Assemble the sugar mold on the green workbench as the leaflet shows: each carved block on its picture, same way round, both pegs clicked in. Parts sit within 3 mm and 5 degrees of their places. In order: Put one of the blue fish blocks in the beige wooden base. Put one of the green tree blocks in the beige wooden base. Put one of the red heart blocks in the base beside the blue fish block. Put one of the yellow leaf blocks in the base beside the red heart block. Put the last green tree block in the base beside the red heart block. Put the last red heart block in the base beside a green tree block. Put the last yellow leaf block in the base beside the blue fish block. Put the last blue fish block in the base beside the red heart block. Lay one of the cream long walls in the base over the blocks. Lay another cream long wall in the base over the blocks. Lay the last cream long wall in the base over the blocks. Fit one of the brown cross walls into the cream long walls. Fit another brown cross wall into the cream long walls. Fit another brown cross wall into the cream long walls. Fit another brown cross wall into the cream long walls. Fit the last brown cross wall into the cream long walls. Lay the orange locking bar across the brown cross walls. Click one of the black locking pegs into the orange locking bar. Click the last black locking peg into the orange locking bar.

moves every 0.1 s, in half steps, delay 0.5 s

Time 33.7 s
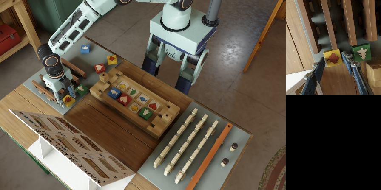C555 R414739407499600500557501582053e480627449

R504466500500496500500
R510452498500488500500
R524446497500470500500
R542452493500450500500
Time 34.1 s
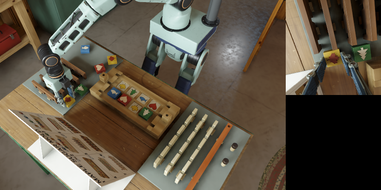C555 R414739407500600500557501582045e480627449

R554462492500438498500
R558472492502436498500
R558480492502434498500
R556484492500434500500
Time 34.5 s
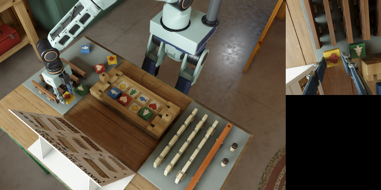C555 R416731407499600499551501586045e482623450

R556484494500434498500
R556486494500434498500
R556490492500434498500
R558492492500434500500
